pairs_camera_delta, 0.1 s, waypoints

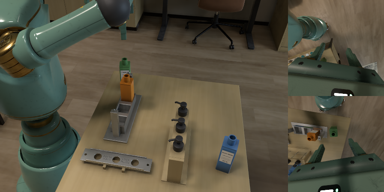R -86 -256 1065, 0 76 65, -17 -65 75, 78. L -222 -412 1211, -9 69 72, 71 -46 53, 68. Base. Camera 776, 0 -75 -66

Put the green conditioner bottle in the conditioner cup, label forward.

R: position x=+3 y=+61 z=+39 rotation rx=+0.1 ry=+2.9 rz=+2.5 | L: position x=+0 y=+0 z=+1 rotation rx=+0.4 ry=-0.2 rz=+0.3 | base forward=+0 left=+0 turn_left=+0.1
